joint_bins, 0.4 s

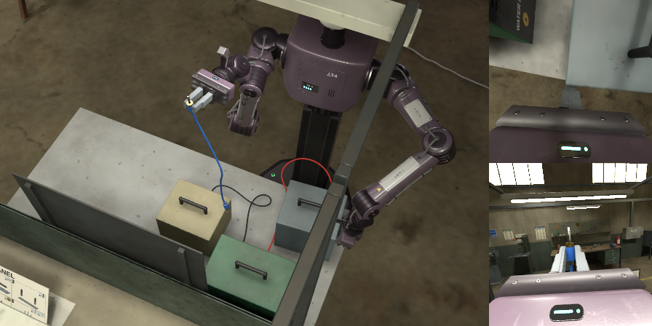R joints 73 -5 -10 101 53 -63 -46, 625 -234 858, 95 -21 21, -21 -98 0, 17. L joints 99 45 -121 88 -58 14 49, 526 238 182, 0 -19 -98, -100 -6 1, 0. Torso joints 874. Base. Camera 1442 219 2046, -50 -19 -85, -36 93 0

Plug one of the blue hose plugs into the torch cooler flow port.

128 128 127 128 129 128 128 1 127 113 128 112 127 137 115 0 128 128 128 128
